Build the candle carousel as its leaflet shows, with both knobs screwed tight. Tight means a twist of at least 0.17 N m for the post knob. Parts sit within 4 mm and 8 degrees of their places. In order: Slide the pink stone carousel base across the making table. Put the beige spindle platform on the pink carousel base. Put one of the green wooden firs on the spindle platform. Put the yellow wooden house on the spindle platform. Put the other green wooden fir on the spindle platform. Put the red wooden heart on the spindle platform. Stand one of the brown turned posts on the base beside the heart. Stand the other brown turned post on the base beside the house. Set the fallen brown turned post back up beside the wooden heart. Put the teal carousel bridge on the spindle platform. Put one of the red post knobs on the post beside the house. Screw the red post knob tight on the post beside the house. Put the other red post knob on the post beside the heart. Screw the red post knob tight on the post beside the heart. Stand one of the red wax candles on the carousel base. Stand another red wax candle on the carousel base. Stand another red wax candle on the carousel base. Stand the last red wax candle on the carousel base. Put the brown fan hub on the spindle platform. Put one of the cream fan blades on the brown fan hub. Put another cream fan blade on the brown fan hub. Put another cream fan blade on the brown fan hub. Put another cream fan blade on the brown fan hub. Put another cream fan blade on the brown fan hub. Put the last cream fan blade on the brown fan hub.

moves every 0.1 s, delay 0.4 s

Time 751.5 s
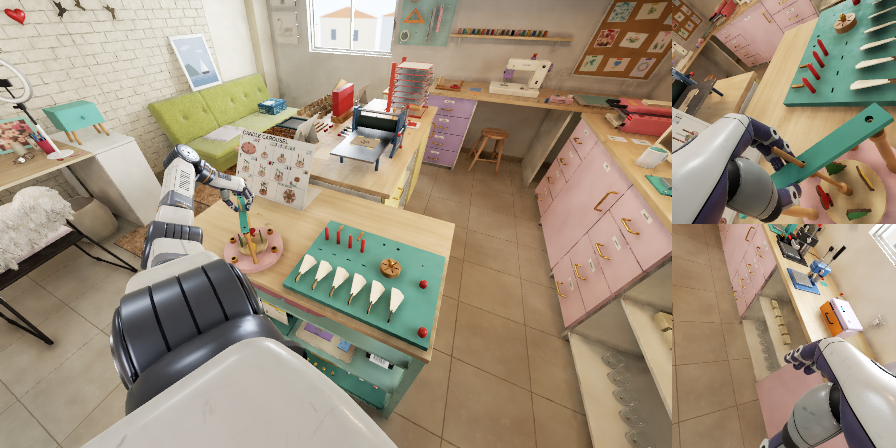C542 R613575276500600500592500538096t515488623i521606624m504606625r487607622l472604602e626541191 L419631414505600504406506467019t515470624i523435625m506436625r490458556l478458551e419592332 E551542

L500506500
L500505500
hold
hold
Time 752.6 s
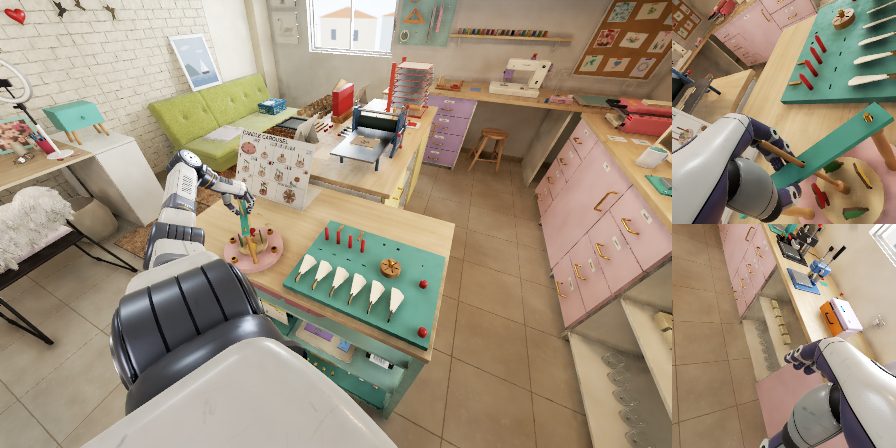C542 R613575276500600500592500538096t515488623i521606624m504606625r487607622l472604602e626541192 L419635414505600504406506467020t515470624i524435625m506436625r490458556l478458551e420593332 E551542

Lt501500500i500501500m500501500
Lt500502500i500498500m500498500
Lt500504500i500495500m500496500
Lt500511500i500489500m500489500r500501502l500501501
Lt500513500i500489500m500488500r500503503l501503503
Lt500509500r500501506l500502505
Lr500501504
Lr500500503l500500502
Lr500500502l501500502
Lr500500502
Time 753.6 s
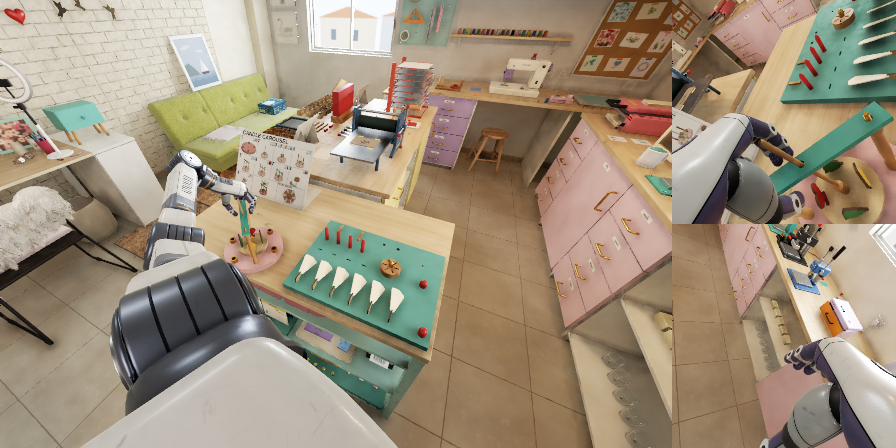C542 R613575276500600500592500538096t515488623i521606624m504606625r487607622l472604602e626541191 L419635414505600504406506467041t515481624i524425625m506425625r490459558l478460552e420593332 E551542

Lr500500502l500500502
L499494499r500500502l500500502
L499484499r500500502
L500474500
L500469503l500500501
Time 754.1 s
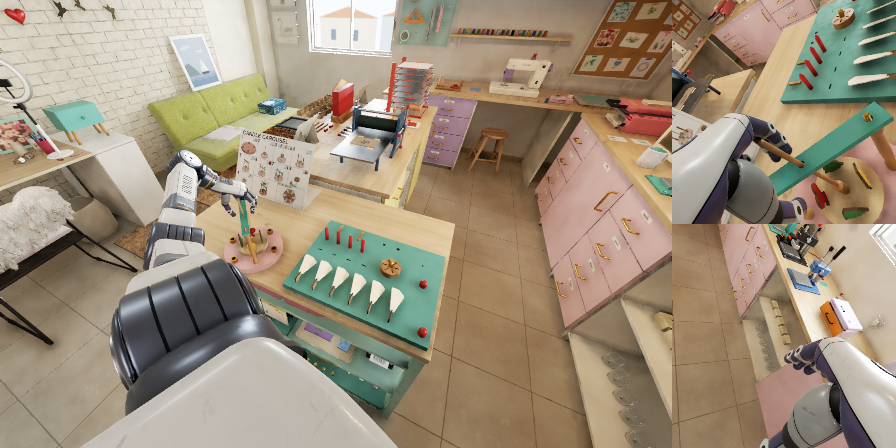C542 R613575276500600500592500538096t515488623i521606624m504606625r487607622l472604602e626541191 L419635414505600504406506467048t515485624i524422625m506422625r490460564l479461557e420593332 E551542

L504467508
L511466513
L527469512500498500500
L544474506500496500500
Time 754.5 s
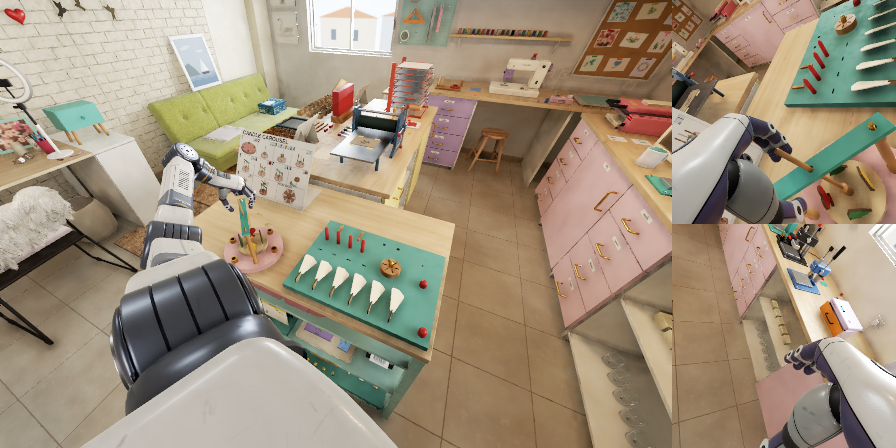C542 R613575276500600500592500538096t515488623i521606624m504606625r487607622l472604602e626541191 L419628414505600504406506467048t515485624i524422625m506422625r490460566l479461559e419592332 E551542

L559484497500492500500
L565493491500488500500
L568500486499486500500
L568503484499485499500
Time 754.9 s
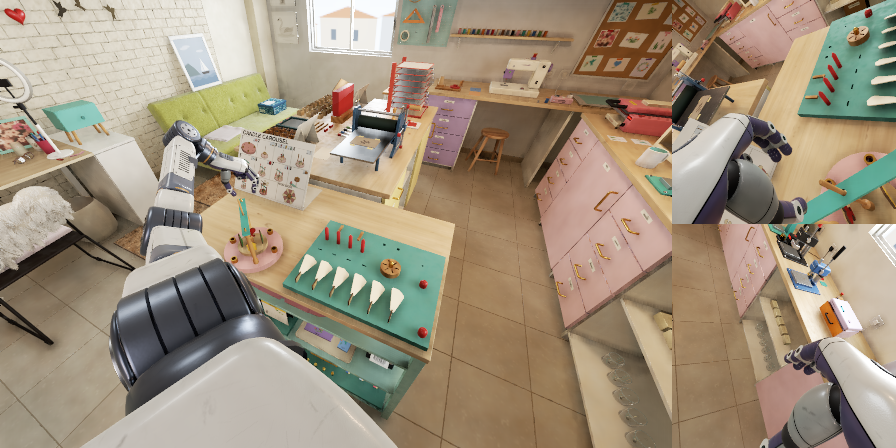C542 R613575276500600500592500538096t515488623i521606624m504606625r487607622l472604602e626541191 L426615418504600504406505465048t515485624i524422625m506422625r490460566l478461560e420586336 E551542

L568506482499486499500
L567510480499487499500
L566512478499488500500
L564514477499488500500
